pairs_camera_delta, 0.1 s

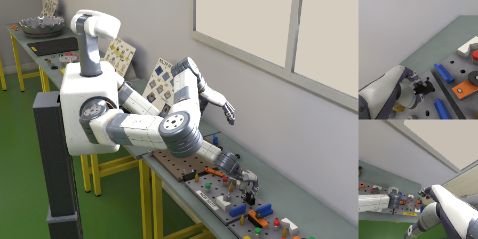R 120 3 1503, 1 90 44, 99 -8 14, 96, tips 15 -12 123, 21 106 124, 4 106 125, -13 107 122, -28 104 102. L 286 313 1778, 4 89 46, -86 26 -43, 17, tips 15 -30 124, 24 -62 125, 7 -63 125, -10 -43 56, -22 -41 51. Base. Camera 1126, -1 -90 -44

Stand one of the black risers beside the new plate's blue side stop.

R: position x=-1 y=-1 z=+0 rotation rx=+0.0 ry=+0.1 rz=+0.0 | L: position x=+0 y=+1 z=+0 rotation rx=+0.1 ry=-0.2 rz=-0.3 grip=-15 thumb thumb_x=+1 thumb_y=-16 thumb_z=-5 index index_x=-1 index_y=+7 index_z=-3 middle middle_x=+0 middle_y=+8 middle_z=-3 ring ring_x=+0 ring_y=+1 ring_z=+0 little little_x=+1 little_y=+0 little_z=+0 | base forward=+0 left=+0 turn_left=+0.0
